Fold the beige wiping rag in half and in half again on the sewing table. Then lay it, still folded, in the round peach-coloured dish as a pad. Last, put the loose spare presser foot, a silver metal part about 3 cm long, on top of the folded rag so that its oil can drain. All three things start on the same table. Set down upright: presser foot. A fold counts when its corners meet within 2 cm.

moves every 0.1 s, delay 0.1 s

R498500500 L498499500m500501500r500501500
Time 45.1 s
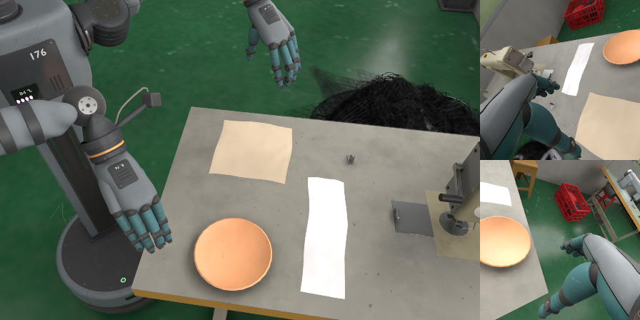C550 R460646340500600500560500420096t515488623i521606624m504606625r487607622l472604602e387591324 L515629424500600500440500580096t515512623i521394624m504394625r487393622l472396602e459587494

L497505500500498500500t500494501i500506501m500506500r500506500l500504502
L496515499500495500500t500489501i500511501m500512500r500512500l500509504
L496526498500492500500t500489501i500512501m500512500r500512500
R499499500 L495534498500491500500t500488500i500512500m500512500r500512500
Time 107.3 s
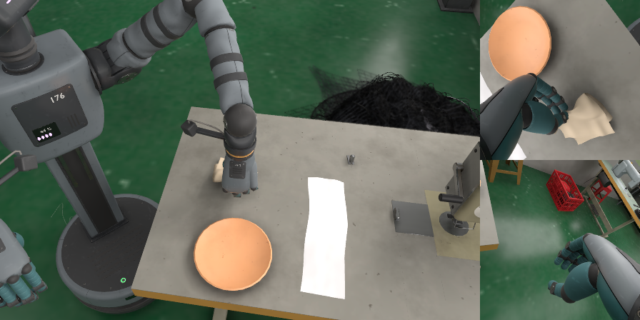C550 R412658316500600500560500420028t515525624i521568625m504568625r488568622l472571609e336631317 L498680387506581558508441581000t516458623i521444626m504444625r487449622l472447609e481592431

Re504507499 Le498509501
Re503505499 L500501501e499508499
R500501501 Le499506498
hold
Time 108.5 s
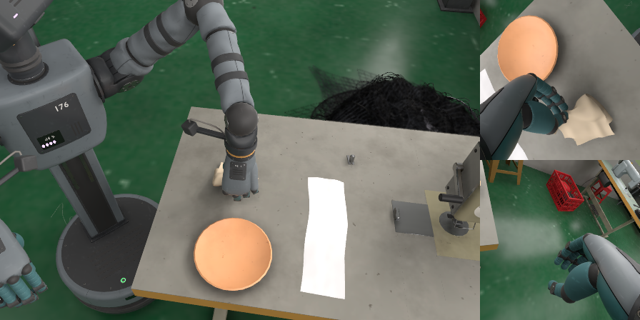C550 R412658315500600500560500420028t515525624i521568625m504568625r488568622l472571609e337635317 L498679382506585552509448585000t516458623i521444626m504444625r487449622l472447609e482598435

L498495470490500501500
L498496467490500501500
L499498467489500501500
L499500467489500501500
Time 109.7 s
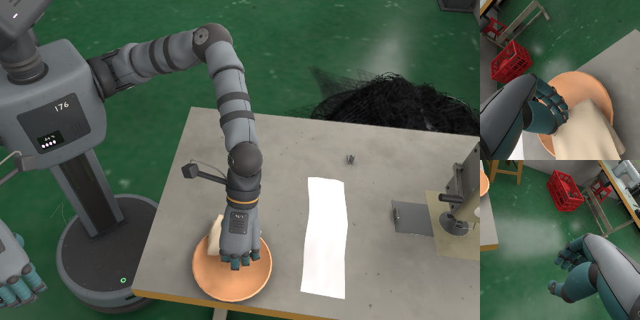C550 R412658315500600500560500420028t515525624i521568625m504568625r488568622l472571609e337635317 L497683338501600510511490599000t516458623i521444626m504444625r487449622l472447609e486610419

L499510484e505524488
L499508489e503519491
L499503495499500500500e502511496
L499500500
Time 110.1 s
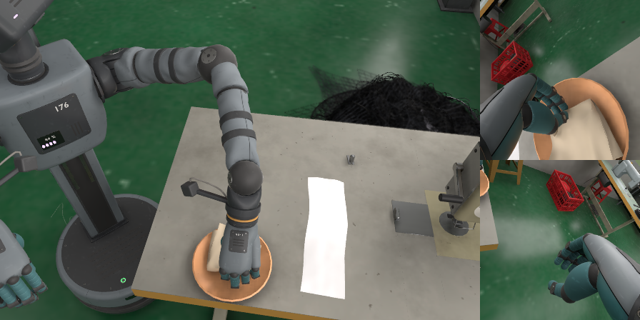C550 R412658315500600500560500420028t515525624i521568625m504568625r488568622l472571609e337635317 L497687332501600509511491599000t516458623i521444626m504444625r487449622l472447609e489619414

hold
hold
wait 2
L499499498497500500500
L499498495494500500500
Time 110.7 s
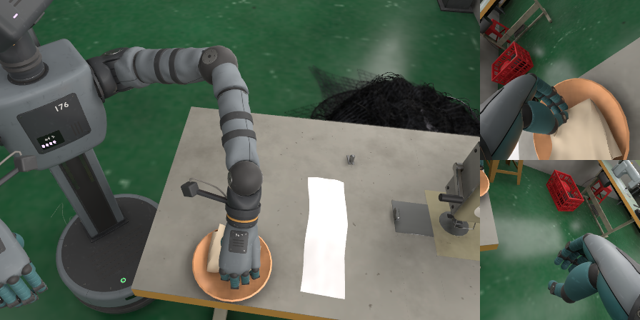C550 R412658315500600500560500420028t515525624i521568625m504568625r488568622l472571609e337635317 L497686332501600509511491599000t516458623i521444626m504444625r487449622l472447609e489619414

L499499494491500501500e502503502
L499500493490500501500e501501502
L499500494
L498499495498500500500
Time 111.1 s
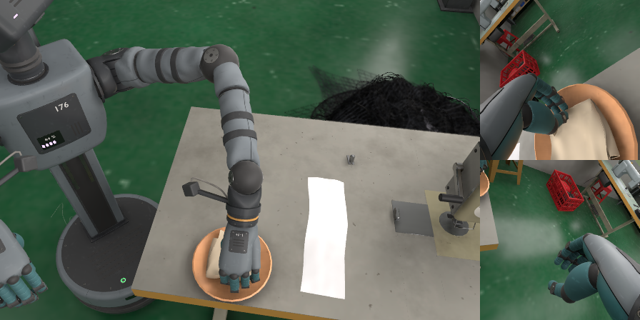C550 R412658315500600500560500420028t515525624i521568625m504568625r488568622l472571609e337635317 L497686328500600497511503599000t516458623i521444626m504444625r487449622l472447609e490620416

Lt500497499i500503499m500500499r500497500l500497500
L499499500t500506500i500497499m500495500r500492500l500491500
Lt499512501i500493499m500492500r500490500l500488500
Lt499513501i500491500r500492499
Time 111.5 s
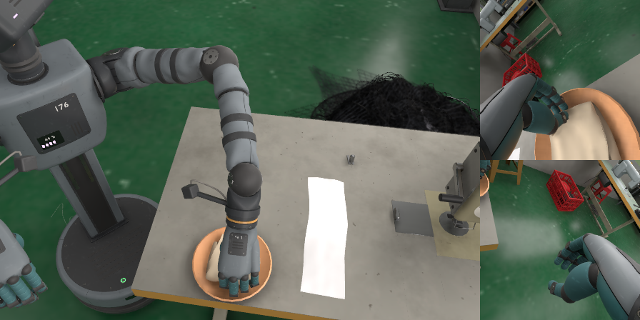C550 R412658315500600500560500420028t515525624i521568625m504568625r488568622l472571609e337635317 L497686327500600495511505599000t516459623i521444625m504443624r487446622l472444609e489620415

Li500494501r500493500l500493500
Lt500503501r500495500
Lt500501500
hold
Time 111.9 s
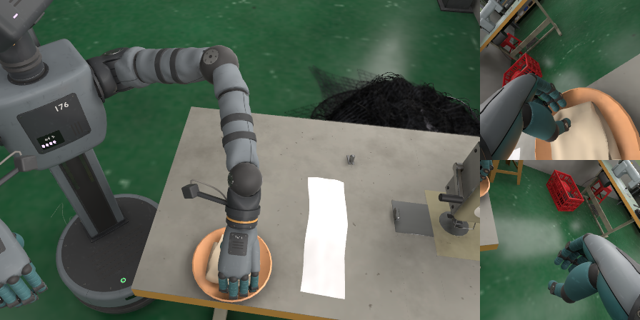C550 R412658315500600500560500420028t515525624i521568625m504568625r488568622l472571609e337635317 L497686327500600495511505599020t515471624i521436625m504436625r487436621l472433609e489620415

L499494501
L499488502
L500480507
L501476514
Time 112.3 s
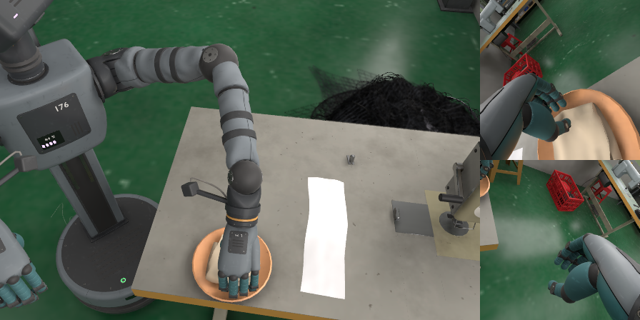C550 R412658315500600500560500420028t515525624i521568625m504568625r488568622l472571609e337635317 L497684327500600495511505599020t515471624i521436626m504436625r487435621l472433609e489619416

L502478524502499500500
L504484532505500500500
L511491534506500500500
L516497531505500499500
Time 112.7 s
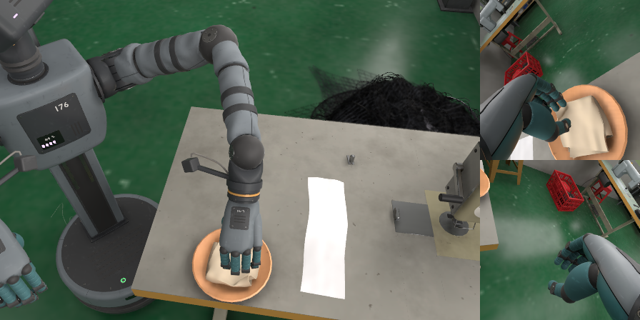C550 R412658315500600500560500420028t515525624i521568625m504568625r488568622l472571609e337635317 L498675336500600498511502599020t515471624i521436626m504436625r487435621l472433609e489613424

R500500501 L510500519
L503500506502500500500
hold
hold
